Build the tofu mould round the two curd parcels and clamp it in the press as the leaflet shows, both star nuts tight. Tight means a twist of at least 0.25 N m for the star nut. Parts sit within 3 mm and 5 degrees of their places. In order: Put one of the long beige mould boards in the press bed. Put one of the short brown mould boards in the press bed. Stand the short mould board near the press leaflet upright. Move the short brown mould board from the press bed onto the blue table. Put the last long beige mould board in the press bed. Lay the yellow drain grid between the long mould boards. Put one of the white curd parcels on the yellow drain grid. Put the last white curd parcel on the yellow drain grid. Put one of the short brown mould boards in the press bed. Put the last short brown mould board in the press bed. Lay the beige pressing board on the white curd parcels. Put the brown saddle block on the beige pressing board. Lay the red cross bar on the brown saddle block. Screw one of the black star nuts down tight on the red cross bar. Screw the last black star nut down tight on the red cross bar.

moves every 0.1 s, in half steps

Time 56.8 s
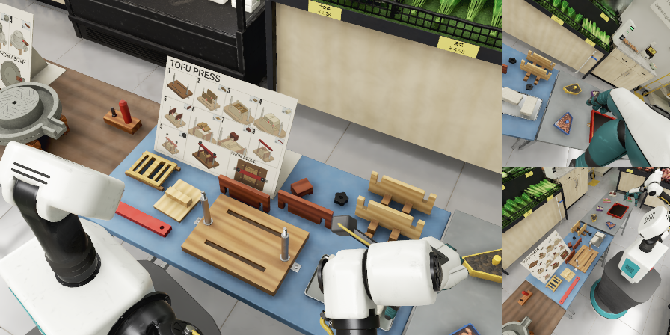C550 R556687349500600500571500571096t515488623i521606624m504606625r487607622l472604602e521683266

R498500502
Re502500500
Ri501500500r500489501l500498501e498496498
Ri502500500m501500500r500458494l502476507e498496498
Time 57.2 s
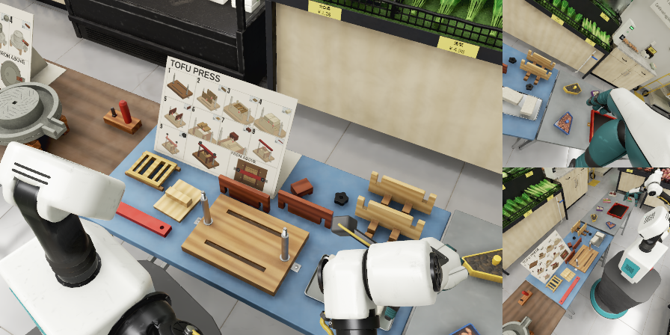C550 R556687349500600500571500571096t515488623i522605624m504606625r487600622l472603603e521683266

R498498504m502500500r502436467l506446496e502500500
Rr503448447l507438468e502500500
Ri501500500r502475456l504461454
Rl502488462
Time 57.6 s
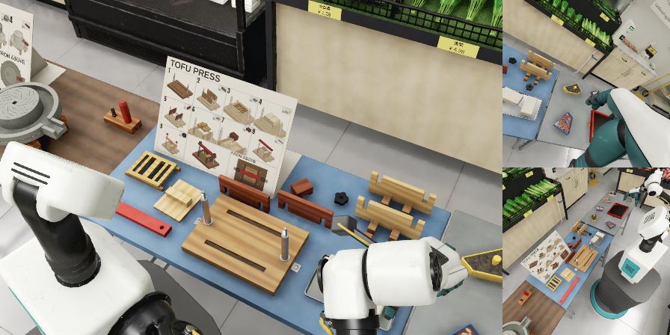C550 R556687349500600500571500571096t515488623i523606624m506606625r490540575l478538577e521683266

hold
Rr500501495l501500494
Rr500500498l500500498 B501498504
Rr500500498 B502493513
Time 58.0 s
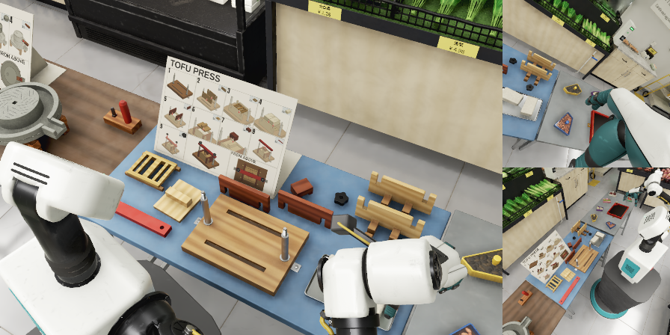C550 R556686350500600500570500571096t515488623i524605624m506606625r490540568l479539560e521683266

Rr500500498 B504485526
Rr500500498 B507477540
B510471552
Rr500501499 B512466562
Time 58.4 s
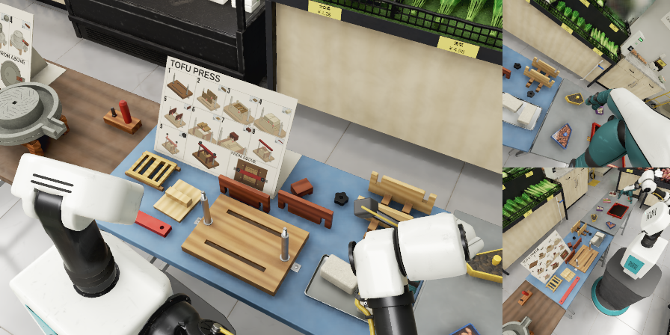C550 R565686361500600500561500580096t515488623i524605624m506606625r490540567l478539560e538683273

B513462569
B514459575
B515458577
B516458576
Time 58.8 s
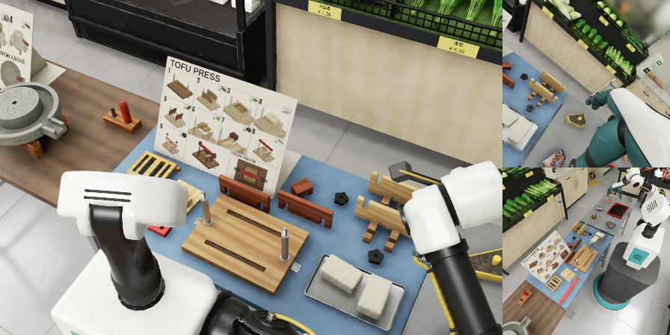C550 R577687383500600500542500591096t515488623i524605624m506606625r490540566l478539560e569683291

B515460574
B514462571
B512466562
B509471552
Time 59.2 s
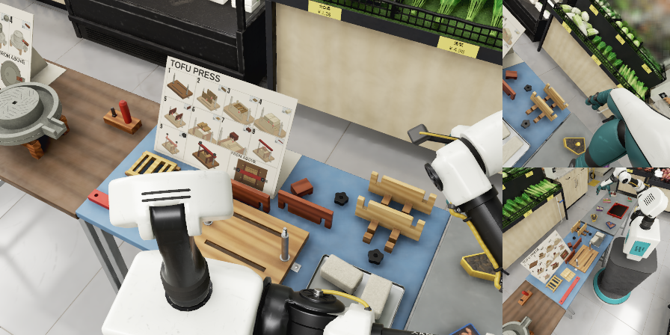C550 R583687406500600500523500597096t515488623i524605624m506606625r490540566l478539560e595683314

B507478541
B505485528
B502492514
hold
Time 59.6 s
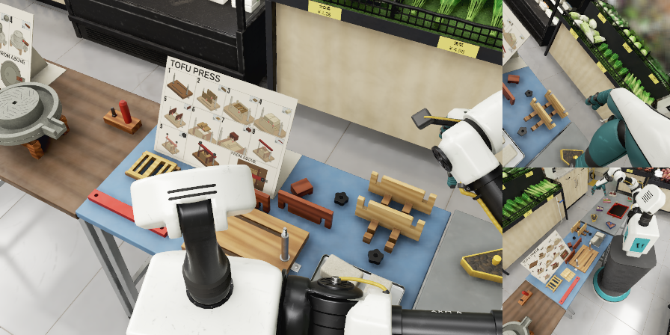C550 R585687414500600500516500599096t515488623i524605624m506606625r490540566l478539560e604683326

hold
hold
hold
hold
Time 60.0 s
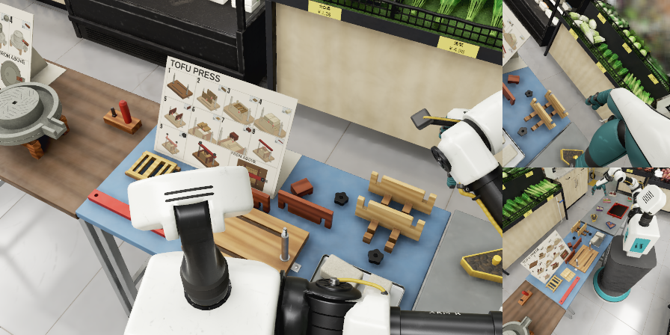C550 R584687414500600500516500599096t515488623i524605624m506606625r490540566l478539560e604683326

hold
R500498506502500500500
R503498514504500500500
R511498523506500500500e505518516
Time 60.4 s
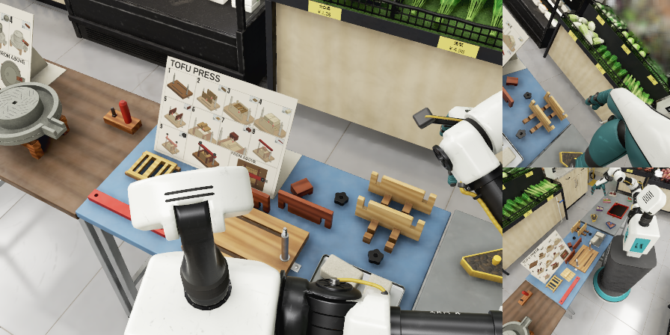C550 R585687415499600502516498599096t515488623i524605624m506606625r490540566l478539560e604683326

R517498529508502500500e507530524
R522498535512502503500e508536534
R526500541514502503500e506538536
R530502547514502503500e506546540
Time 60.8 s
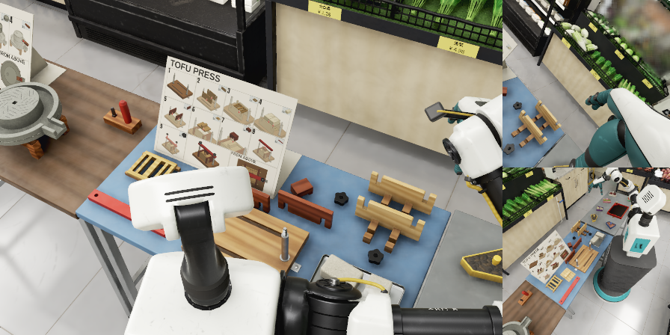C550 R591686423498599510518490598096t515488623i524605624m506606625r490540566l478539560e606690332

R536506554516504503500e504550546
R539514560516506503500e502558552
R541522562514508503500
R545528564514510505500
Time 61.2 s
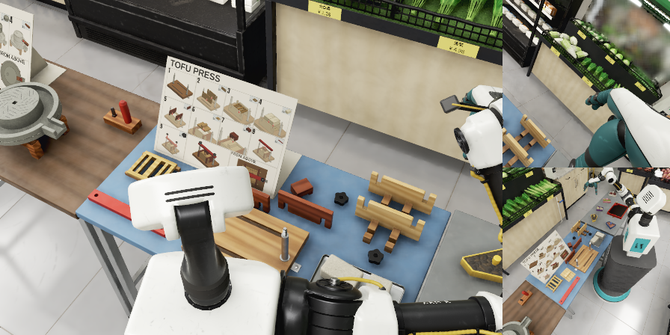C550 R599690436495598521522481595096t515488623i524605624m506606625r490540566l478539560e606703344

R545538566514512505500
R545548564512512503500
R541560566510514502500
R537570566506516504500
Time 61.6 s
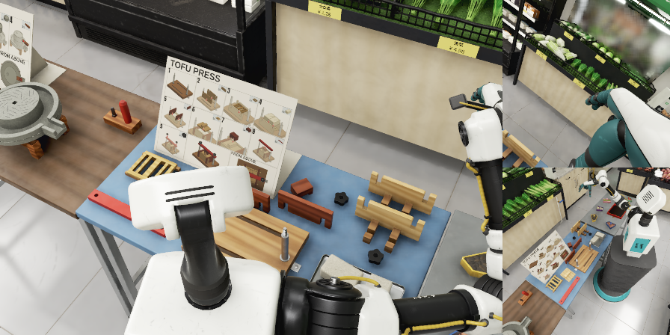C550 R608698448494596528530475592096t515488623i524605624m506606625r490540566l478539560e602717355

R529582563502516504500
R521590561498514502500
R513598557496514502500
R504604552494514502500
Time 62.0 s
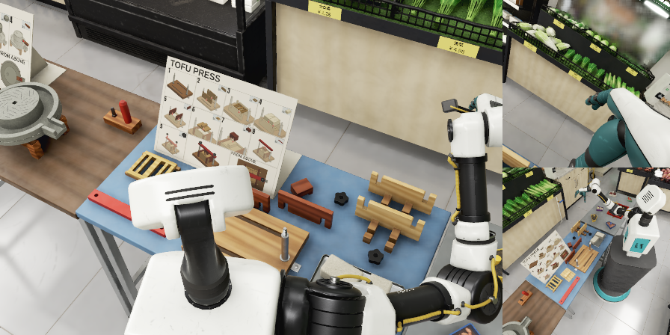C550 R614720462494596528542477588096t515488623i524605624m506606625r490540566l478539560e592732369

R494608548490514500500
R484606543488510499500
R474604539486508499500
R467600530486508497500
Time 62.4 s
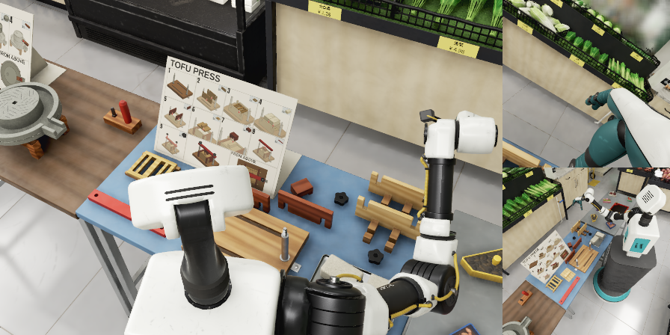C550 R610742470495598519548485587096t515488623i524605624m506606625r490540566l478539560e579744379

R461596526486506495500
R457588522484504497500
R455578518484502497500
R455568514486502497500
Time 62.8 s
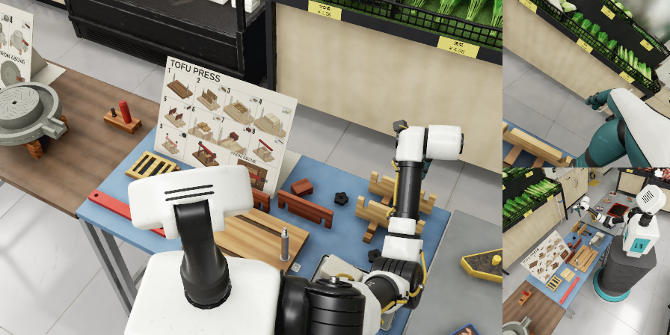C550 R603758474497599510550493586096t515488623i524605624m506606625r490540566l478539560e565752385

R457560510488500495500
R464548508490500496500
R468538505492498498500
R476526503494498498500
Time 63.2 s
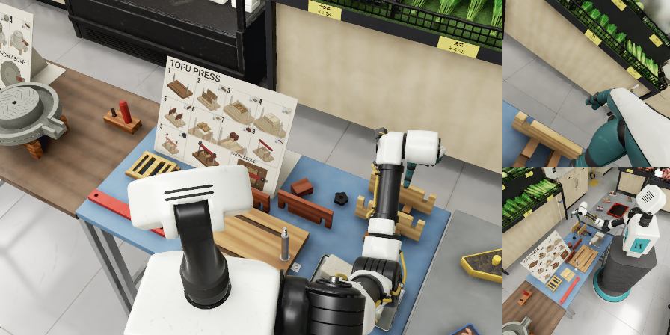C550 R596769476499600502550499587096t515488623i524605624m506606625r490540566l478539560e556756387

R484516501496500498500
R490508500498500500500
hold
hold
hold
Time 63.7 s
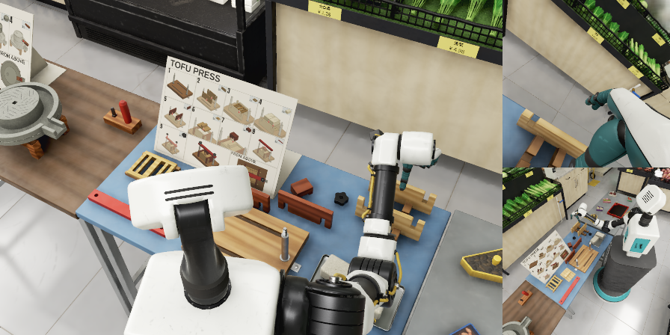C550 R594771476500600500549500587096t515488623i524605624m506606625r490540566l478539560e554756388

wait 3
R496498500
hold
hold
R498498498
hold
R498500498t500505501i500493501m500494500
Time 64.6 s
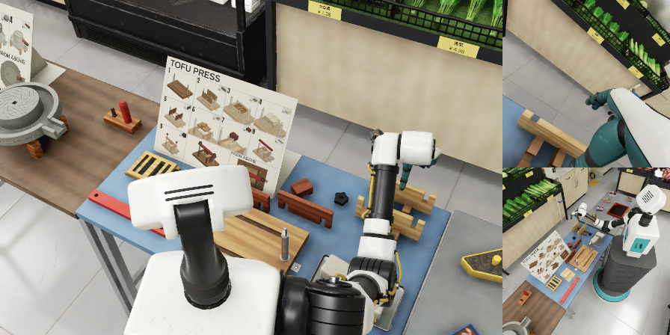C550 R593771476500600500549500587096t515488623i524605624m506606625r490540566l478539560e554756388

R494504500t500512501i500485501m500488500
R490512502t500512501i500486501m500488500
R490528502t500513500i500489500m500488500
R494546500t500512500i500489500m500488500
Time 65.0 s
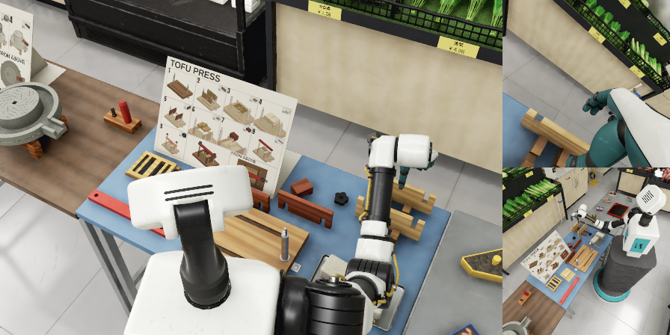C550 R592775476500600500549500587072t515503624i524588626m506591625r490540566l478539560e552757387

R498564500t500513500i500489500m500488500
R500570500t500513500i500489500m500488500
R498558498t500504500i500499500m500498500
R498538498t501517498i499493499m500492498r500500498l501500498
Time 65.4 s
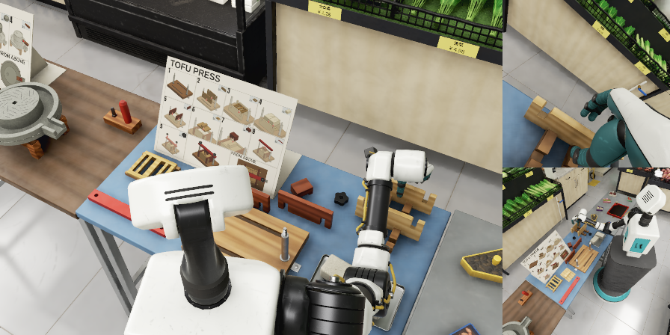C550 R592788476500600500549500587050t515515624i524579626m506580625r490540566l478539560e551760384

R498518498t500503500i500497500m501496500r500499500l501500500
Rt500501500i500498500m500498500
Rt501512498i500492499m500492499r500500499l500500499
Rt500498500i501500500m500499500r500501501l500500501
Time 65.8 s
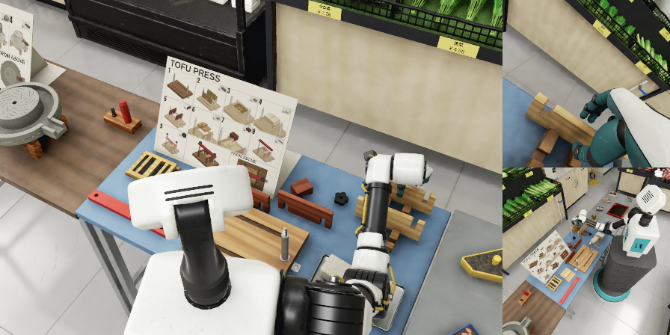C550 R592789476500600500549500587032t516525623i523572625m506573624r490540565l479539559e550761384

Rt500502500i500495500m500496500
Rt499500501i500497500m500497501r500500501l500500501
Rt499502501i500495500
R498500500t500503500i500495500m500496500
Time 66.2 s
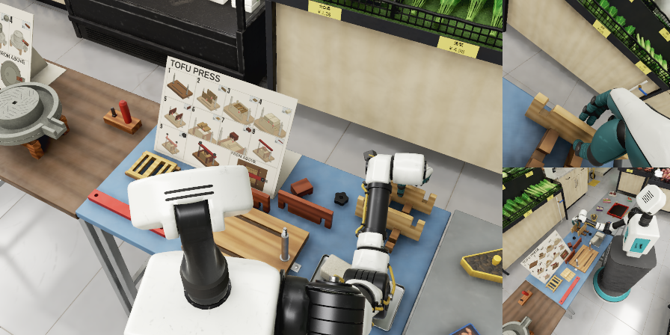C550 R592789476500600500549500587029t515525624i524568625m506569625r490540566l479539560e550761384

Rt500504500i500496500m500495500
Rt500505500i500495500m500495500
Ri500495500m500496500
Rt500504500i500496500m500495500
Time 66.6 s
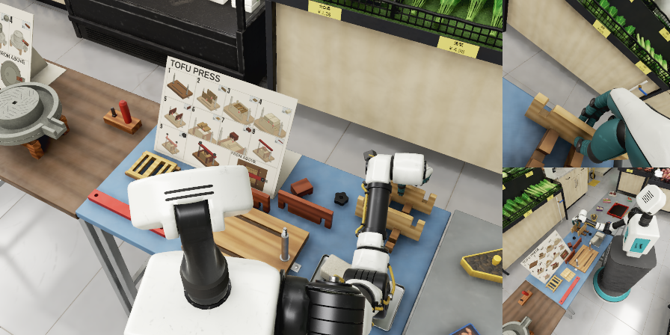C550 R592789476500600500549500587018t515530624i524562625m506564625r490540566l478539560e550761384

Rt500504500i500495500m500495500
Rt500504500i500495500m500495500
Rt500504500i500495500m500495500
Rt500505500i500495500m500495500
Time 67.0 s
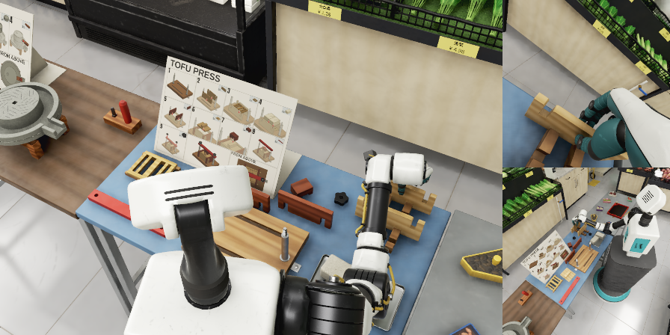C550 R592789476500600500549500587010t515533625i524558626m506558625r490540566l478539560e550761384

Rt500499500i500500499m500495500
R498498500t500505498i499497499m500499499
R498492500t501514495i499494497m500496497r500500498l500500498
R498472498t502522492i498491497m500493496r500500497l501500497
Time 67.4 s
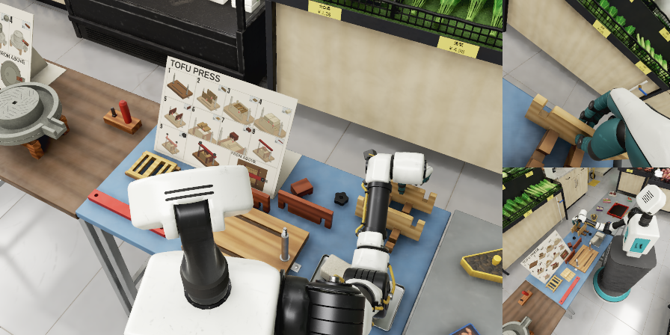C550 R592788476500600500549500587008t515534624i524557625m506557625r490540565l478539559e550761384

R496448498498502500500t502523492i498489496m499491495
R486418495494510504500t502521492r500500497l501501497
R474396495490520510500r500500497
R462400492487530515500l501500498
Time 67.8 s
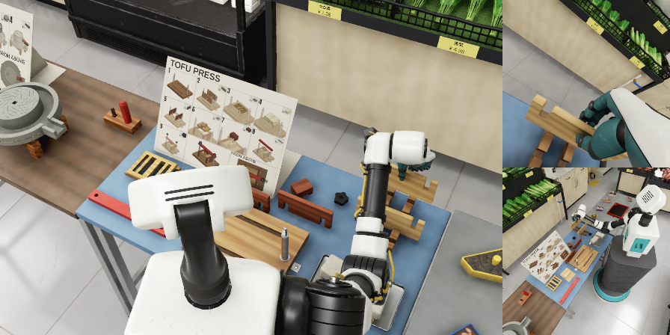C550 R589771475495600496558506582007t515535624i524557625m506557625r490540561l479540555e550757389

R452420490487534517500r500500497l500500498
R458448490487528515500
R470468493491520512500r500501497l500500498
R486486495
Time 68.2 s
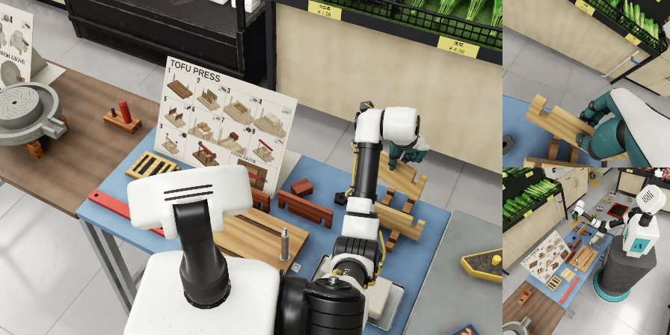C550 R582761474484598491570518569007t515535624i524557625m506557625r490540558l479540553e546751398

Rr500501498l500501498
hold
R496498500
Rr499501499l500501499
hold
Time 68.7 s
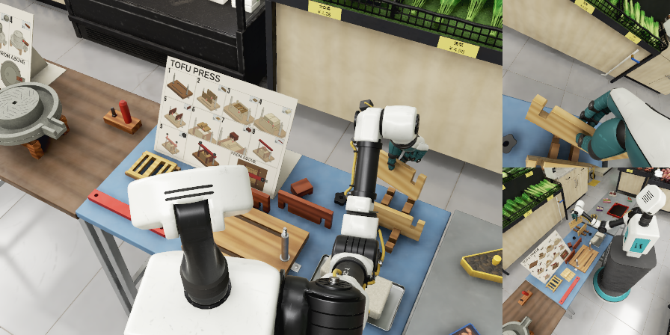C550 R581761474484598491570518569007t515535624i524557625m506557625r490541557l478541552e546751398

B498502503
Rr500502499 B491508511
B482515523
B473523535
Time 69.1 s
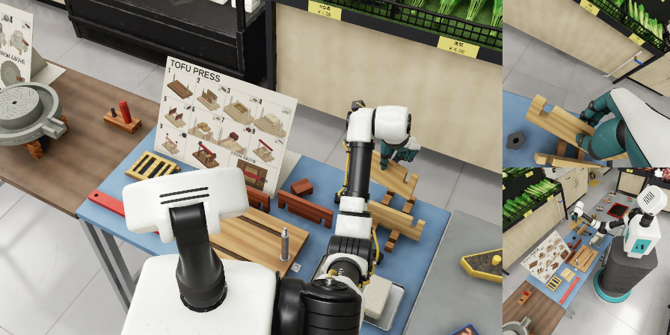C550 R577762474484598490568519570007t515535624i524557625m506557625r490543556l478542551e540751397

B465529545
B460533551
B456535555
B456536557
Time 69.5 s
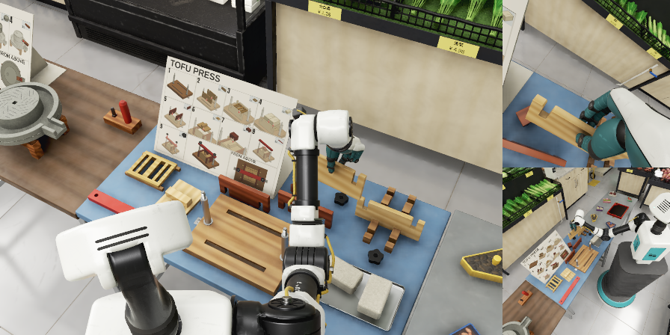C550 R538761472486598488557518580007t515535624i524557625m506557625r490543556l478542551e516751391

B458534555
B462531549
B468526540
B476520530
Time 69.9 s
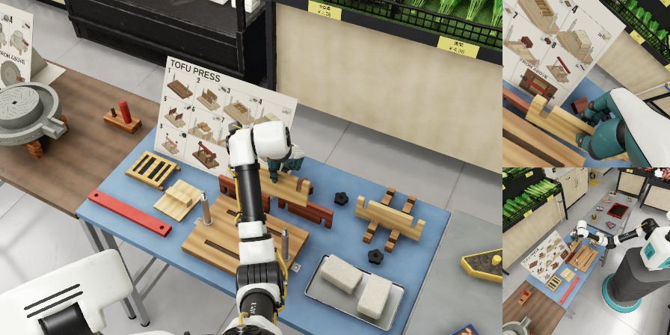C550 R503761465488598486545518588007t515535624i524557625m506557625r490543556l478542551e494751382

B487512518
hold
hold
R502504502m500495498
